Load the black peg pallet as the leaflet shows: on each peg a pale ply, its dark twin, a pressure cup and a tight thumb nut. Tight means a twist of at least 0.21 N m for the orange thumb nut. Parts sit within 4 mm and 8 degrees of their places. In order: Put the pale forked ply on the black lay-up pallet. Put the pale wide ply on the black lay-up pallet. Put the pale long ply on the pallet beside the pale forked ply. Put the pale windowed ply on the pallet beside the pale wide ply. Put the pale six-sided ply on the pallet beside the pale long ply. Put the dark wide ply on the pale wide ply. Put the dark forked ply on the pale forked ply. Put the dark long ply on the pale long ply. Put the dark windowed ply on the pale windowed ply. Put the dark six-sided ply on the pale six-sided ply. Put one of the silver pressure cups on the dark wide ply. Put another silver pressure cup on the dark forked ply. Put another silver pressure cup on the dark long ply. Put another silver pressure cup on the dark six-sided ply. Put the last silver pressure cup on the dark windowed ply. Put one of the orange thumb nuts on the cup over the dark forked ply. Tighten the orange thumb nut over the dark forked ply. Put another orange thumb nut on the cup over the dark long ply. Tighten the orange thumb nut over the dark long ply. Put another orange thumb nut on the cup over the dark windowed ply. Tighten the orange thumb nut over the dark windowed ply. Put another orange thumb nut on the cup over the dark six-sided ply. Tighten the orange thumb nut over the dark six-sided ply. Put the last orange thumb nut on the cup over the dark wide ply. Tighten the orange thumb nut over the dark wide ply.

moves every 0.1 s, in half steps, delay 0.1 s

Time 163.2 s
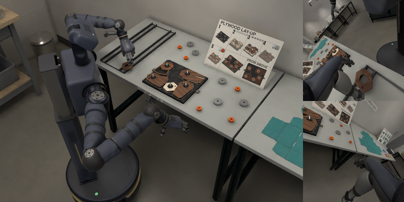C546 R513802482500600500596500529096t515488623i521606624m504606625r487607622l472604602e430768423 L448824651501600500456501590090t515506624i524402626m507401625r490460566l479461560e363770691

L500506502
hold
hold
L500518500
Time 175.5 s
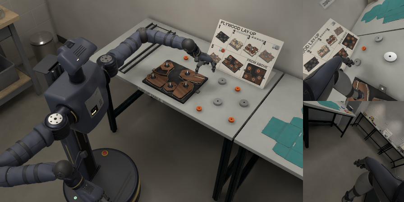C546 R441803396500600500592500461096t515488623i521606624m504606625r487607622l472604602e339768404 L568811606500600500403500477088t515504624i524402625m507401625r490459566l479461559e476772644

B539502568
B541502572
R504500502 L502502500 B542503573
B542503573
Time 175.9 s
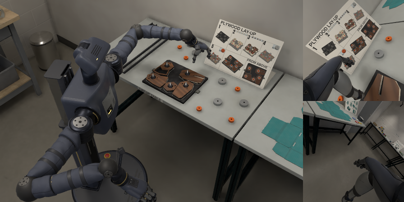C546 R486802404500600500598500482096t515488623i521606624m504606625r487607622l472604602e385768390 L564810637500600500410500456088t515504624i524402625m507401625r490459566l479461559e466772654

B540502568
B535502560
R496498498 B530502553
B524501542
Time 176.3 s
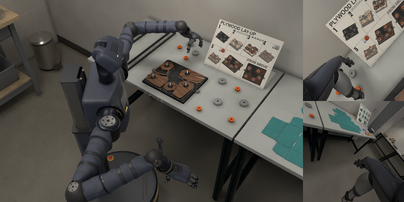C546 R524802420500600500600500501096t515488623i521606624m504606625r487607622l472604602e427768386 L556811663500600500420500440088t515504624i524402625m507401625r490459566l479461559e456772661

L500498498 B518501529
R496500498 B510500516
R494500496 L500498498
hold
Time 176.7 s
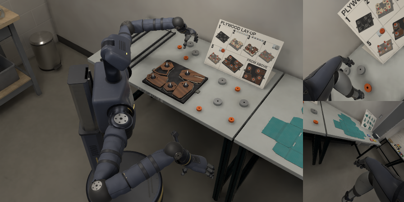C546 R534803425500600500600500507096t515488623i521606624m504606625r487607622l472604602e439768387 L553811670500600500424500435088t515504624i524402625m507401625r490459566l479461559e453772663

hold
L500500500
R504500502
hold
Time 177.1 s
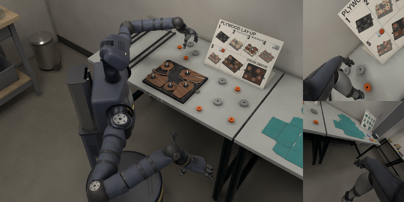C546 R534802425500600500600500507096t515488623i521606624m504606625r487607622l472604602e439768387 L553811670500600500424500435088t515504624i524402625m507401625r490459566l479461559e453772663

hold
hold
hold
hold
L517500515500514500500t500491500i500507500m500508500
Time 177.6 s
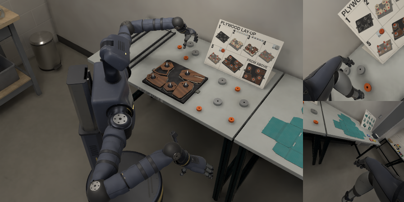C546 R534802425500600500600500507096t515488623i521606624m504606625r487607622l472604602e439768387 L553811670500600500424500435088t515504624i524402625m507401625r490459566l479461559e453772663

L533500531500528500500t500487500i500512500m500512500
L546506544500540500500t500493500i500511500m500511500
L552516548500546500500t500492500i500503500m500504500r500500499
L540534536502534500500t500498500i500502500m500502500r500501500
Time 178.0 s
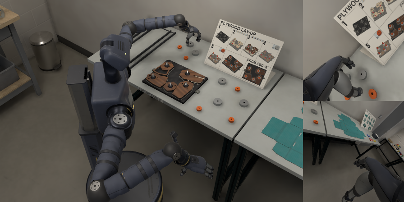C546 R534802425500600500600500507096t515488623i521606624m504606625r487607622l472604602e439768387 L559811676500600500413500451067t515494624i524413625m507412625r490459566l479461559e458772662

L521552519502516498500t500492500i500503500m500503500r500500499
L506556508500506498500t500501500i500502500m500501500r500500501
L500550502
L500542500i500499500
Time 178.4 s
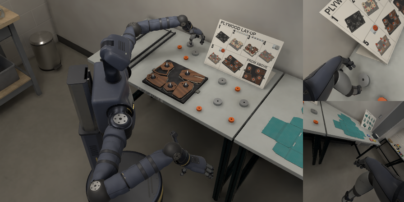C546 R534802425500600500600500507096t515488623i521606624m504606625r487607622l472604602e439768387 L565822681500600500406500467059t515490624i524415626m507415625r490460566l479461559e463775661

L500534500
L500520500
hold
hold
